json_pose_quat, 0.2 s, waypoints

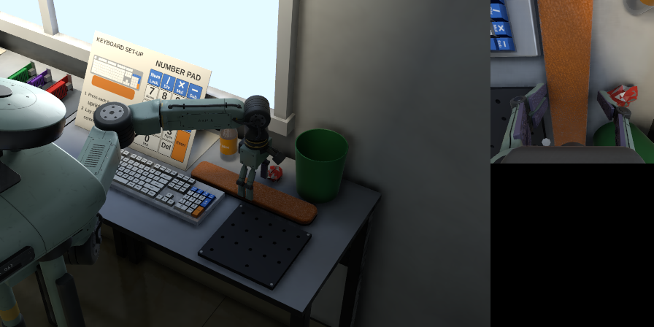R 795 -40 837, 0 0 -100, 99 16 0, 86. Base. Camera -333 -977 2169, 57 50 -65, 66 -75 1
{"arm": {"position": [0.795, -0.040, 0.837], "rotation": [0.000, -0.649, -0.761, -0.002], "gripper": 0.086}, "base": [0.000, 0.000, 0.000]}

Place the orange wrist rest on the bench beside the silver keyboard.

{"arm": {"position": [0.788, -0.037, 0.831], "rotation": [0.000, -0.645, -0.764, -0.002]}}
